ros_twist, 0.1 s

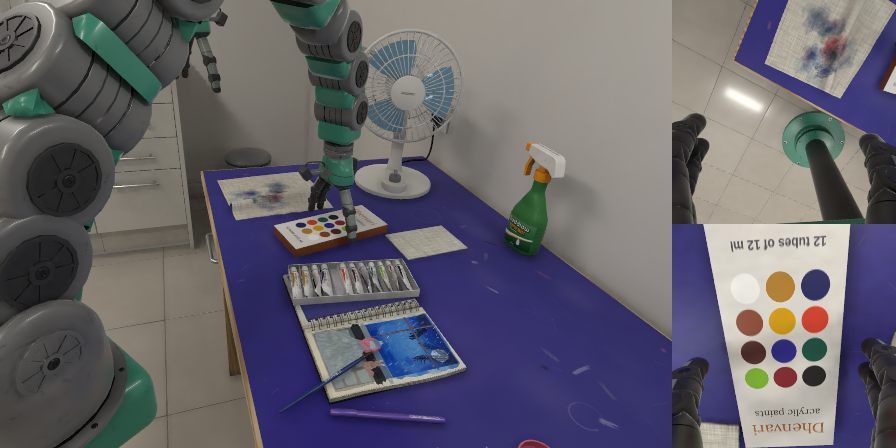R 663 -135 37, -1 0 -100, 36 93 0, 126, tips 0 -75 146, 12 74 147, -12 74 147. L 596 204 279, 0 0 -100, -14 -99 0, 126, tips 0 75 145, 12 -74 147, -12 -74 147. Camera -11 -615 498, 71 50 -50, 60 -80 7

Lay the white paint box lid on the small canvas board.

right_twist: {linear: {x: 0.002, y: 0.000, z: -0.038}, angular: {x: 0.00, y: 0.00, z: 0.00}}
right_gripper: {position: 0.126}
right_thumb: {thumb_x: 0.000, thumb_y: 0.000, thumb_z: 0.000}
right_index: {index_x: 0.000, index_y: 0.000, index_z: 0.000}
right_middle: {middle_x: 0.000, middle_y: 0.000, middle_z: 0.000}
left_twist: {linear: {x: 0.000, y: 0.000, z: 0.000}, angular: {x: 0.00, y: 0.00, z: 0.00}}
left_gripper: {position: 0.126}
left_thumb: {thumb_x: 0.000, thumb_y: 0.000, thumb_z: 0.000}
left_index: {index_x: 0.000, index_y: 0.000, index_z: 0.000}
left_middle: {middle_x: 0.000, middle_y: 0.000, middle_z: 0.000}
